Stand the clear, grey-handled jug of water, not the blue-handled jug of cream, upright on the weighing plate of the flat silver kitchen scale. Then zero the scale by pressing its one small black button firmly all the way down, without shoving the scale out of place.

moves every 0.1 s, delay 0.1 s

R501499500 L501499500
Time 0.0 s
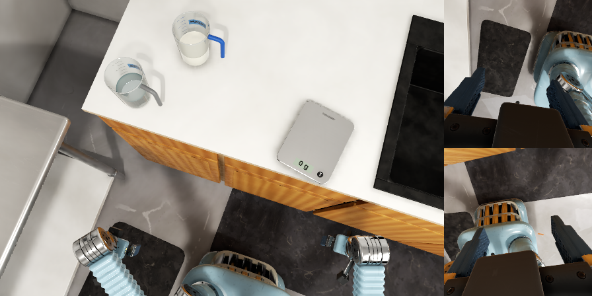C576 R591779242500600501595500468094e589756169 L424773243500600500595500469094e463751183

R501497500 L501496500
R501491500e500492500 L501490500e500491500
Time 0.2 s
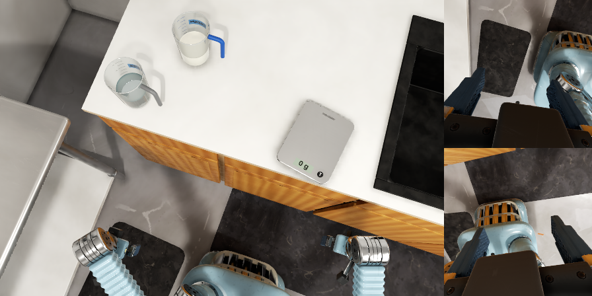C576 R591779242500600501595500468094e589756169 L423773243500600500595500469094e463751183

R500483500e500482499 L501482500e500482500
R501475500e500476500 L501474500e500476500
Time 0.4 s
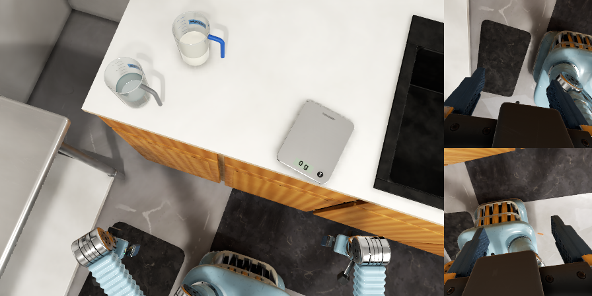C576 R591777242500600501595500468094e589755169 L423771243500600500595500469094e462750183

R501469500e499476503 L501469500e498476502
R501472500e499477502 L500471500e498477502
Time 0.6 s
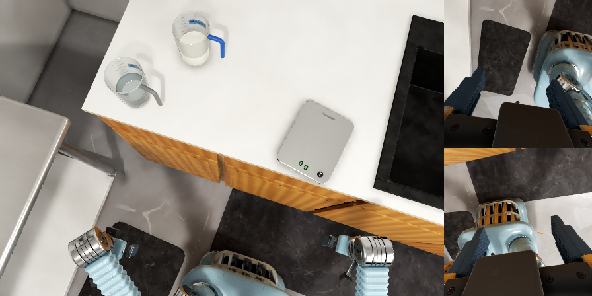C576 R591772242500600501595500468094e589750169 L424766243500600500595500469094e462745183

R500475500e500477501 L500474499e499477500
R501477499e500477499 L501476500e500477499
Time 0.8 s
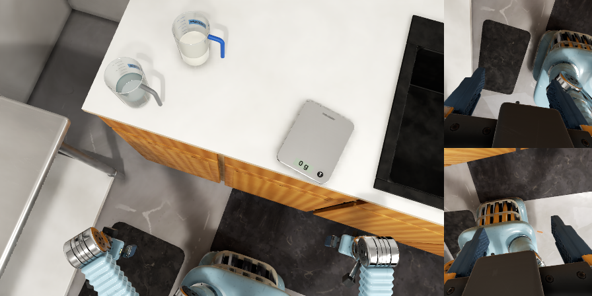C576 R591766242500600501595500468094e589746170 L423760243500600500595500469094e462741184

R501476499e500477500 L501476500e500477500
R501477500e500477499 L501477500e501477500
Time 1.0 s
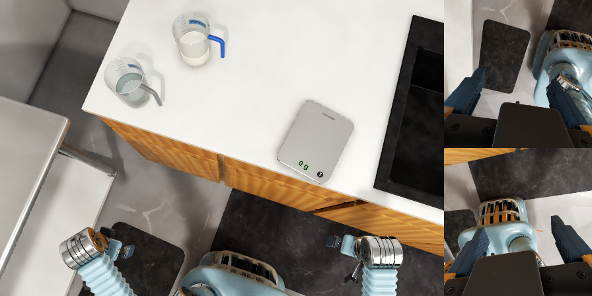C576 R591762242500600501595500468094e589741170 L424756243500600500595500469094e462736184

R501481500e501477498 L501481500e502477498
R501488500e501480496 L501487500e503481497
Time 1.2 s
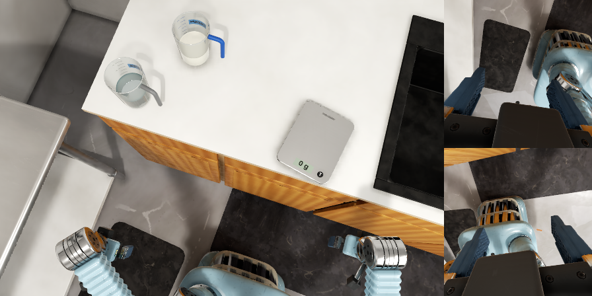C576 R591758242500600501595500468094e589737170 L423752243500600500595500469094e462732184

hold
hold
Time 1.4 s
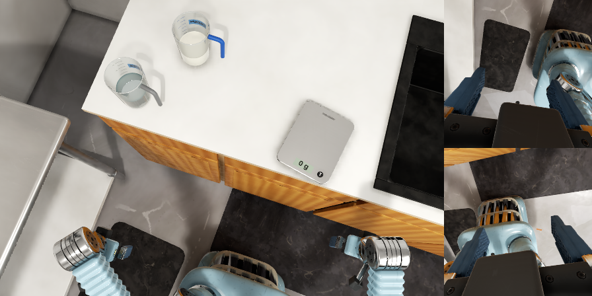C576 R591756242500600501595500468094e589733169 L423750243500600500595500469094e462728183

hold
hold
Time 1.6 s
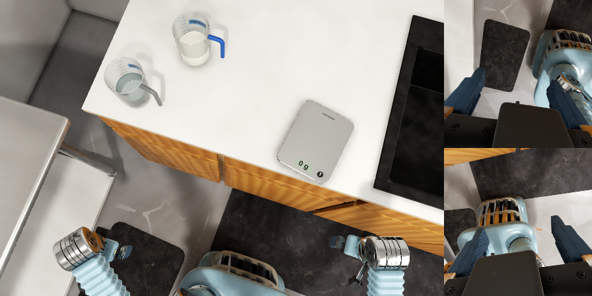C576 R591756242500600501595500468094e589732169 L423750243501600500595500469094e463727183

hold
R501499500 L502499506503500500487
L504500515506501500474
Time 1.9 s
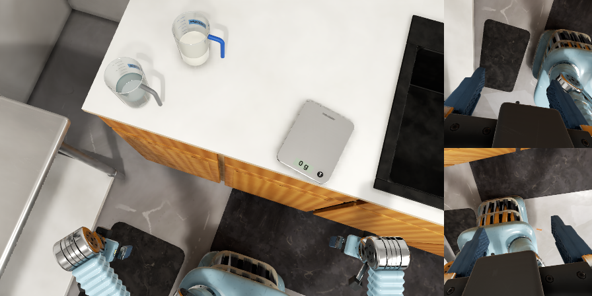C576 R591756242500600501595500468094e589732169 L423750243500600500595500469094e463727183

L507499531513501500500
L511497545518501500484
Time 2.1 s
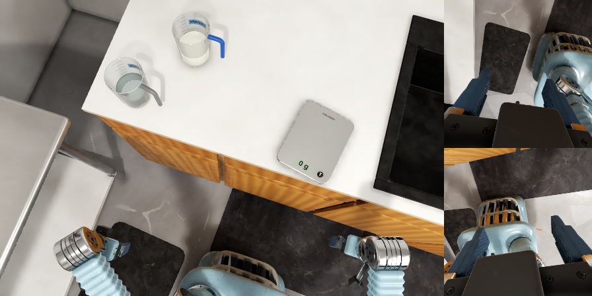C576 R591756242500600501595500468094e589732169 L424750244501600503595500469078e462727183

L514493559523501498500
L516490569526502496487e492500507
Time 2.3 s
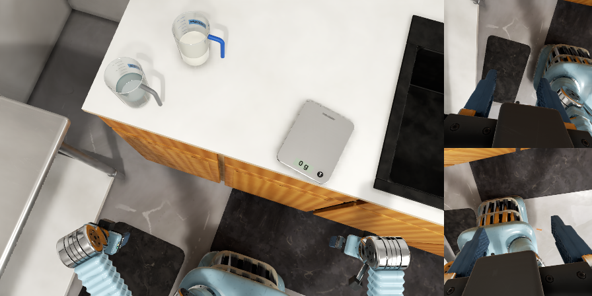C576 R591756242500600501595500468094e589732169 L426750253501599515595504468055e462727183

L517487572527502495500e490501510
L519485572527502494500e488501511
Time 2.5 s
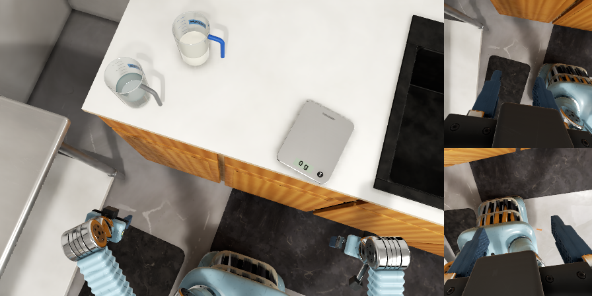C576 R591756242500600501595500468094e589732169 L428748266503595530595507468042e460727184

L521483571526502492500e484502512
L522481572526502491500e482503515
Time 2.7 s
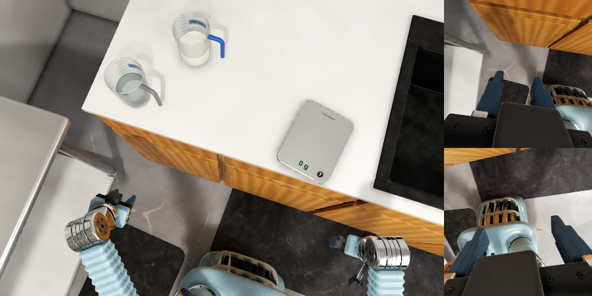C576 R591756242500600501595500468094e589732169 L432746279507589545594509468042e458728187

L522479571525501490500e480504517
L521477569525501489500
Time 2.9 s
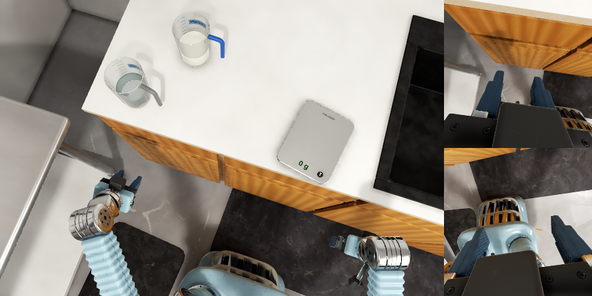C576 R591756242500600501595500468094e589732169 L436743293513580559594508468042e454728190

L522477566525501489500
L523478564524501489500
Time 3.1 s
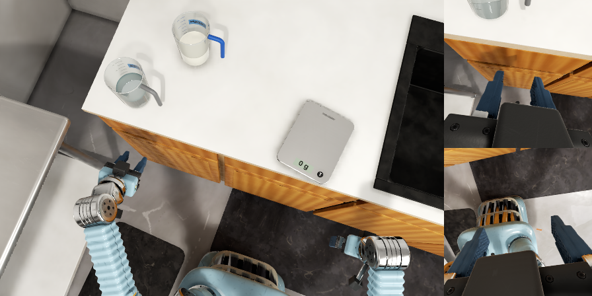C576 R591756242500600501595500468094e589732169 L439740303517572567595507469042e449729194

L521480555521501490500
L518482545517501491500
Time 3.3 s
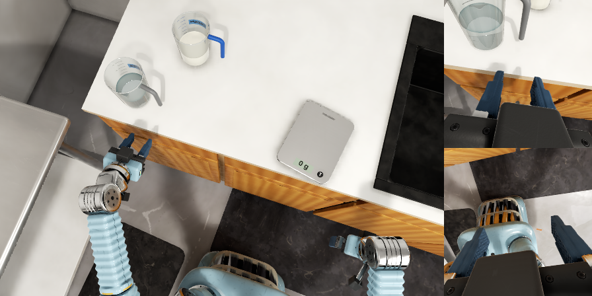C576 R591756242500600501595500468094e589732169 L444735318524556579595504469042e445731198

L513486531513500494500
L508490519509500496500
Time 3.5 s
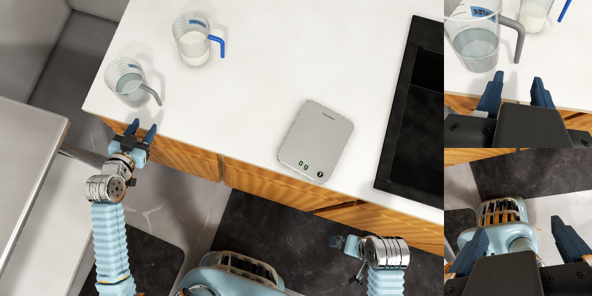C576 R591756242500600501595500468094e589732169 L447733325527547584595502469042e441733203

L504494509505500498500
hold
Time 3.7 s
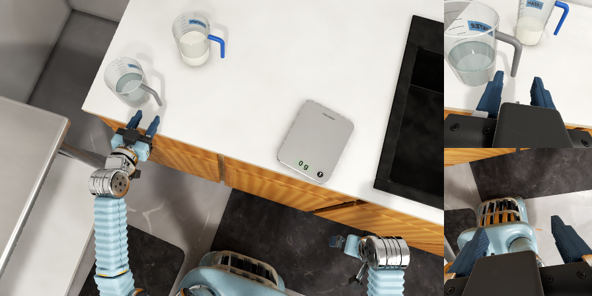C576 R591756242500600501595500468094e589732169 L449731331529539587595500469042e439734205

hold
hold
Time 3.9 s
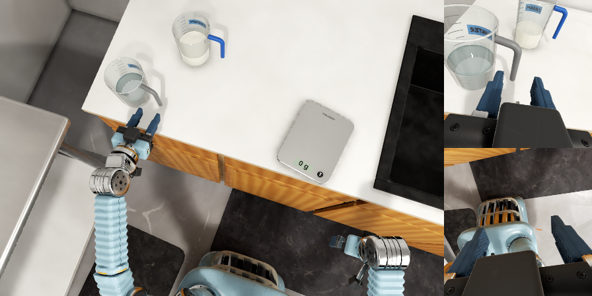C576 R591756242500600501595500468094e589732169 L449730333529538588595500469042e438734206

L501498499
hold
L502497499
hold
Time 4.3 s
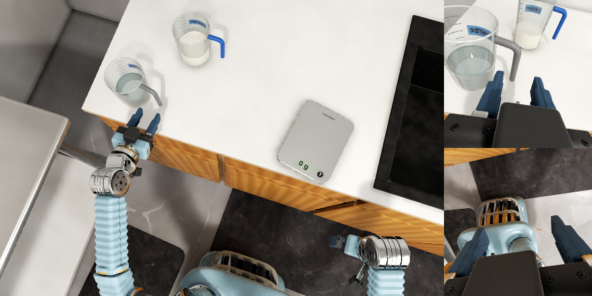C576 R591756242500600501595500468094e589732169 L449730332529537588595500469042e439734206

hold
hold
